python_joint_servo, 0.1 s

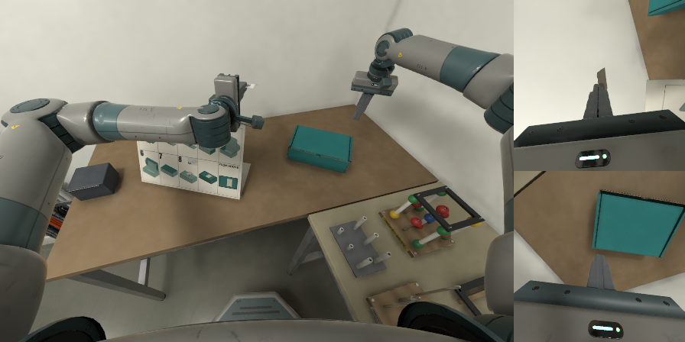R joints 97 43 -98 64 -90 83 44, 770 -430 191, 13 -6 -99, 38 93 0, 0. L joints 85 28 -88 128 5 -87 -3, 695 21 355, 97 -21 -15, -15 4 -99, 0. Torso joints 755. Base. Head -2 50. Camera 134 -4 625, 64 -2 -77, -4 -100 0
right.servo_j([1.684, 0.744, -1.709, 1.120, -1.571, 1.449, 0.764])
right.gripper.move(0.000)
left.servo_j([1.484, 0.496, -1.544, 2.227, 0.080, -1.517, -0.047])
left.gripper.move(0.000)
torso.move(0.755)
base.move(0.000, 0.000, 0.000)
head.move(-0.036, 0.872)

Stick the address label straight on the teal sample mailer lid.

right.servo_j([1.689, 0.744, -1.707, 1.119, -1.569, 1.454, 0.763])
right.gripper.move(0.002)
left.servo_j([1.465, 0.394, -1.563, 2.157, 0.055, -1.487, -0.044])
torso.move(0.752)
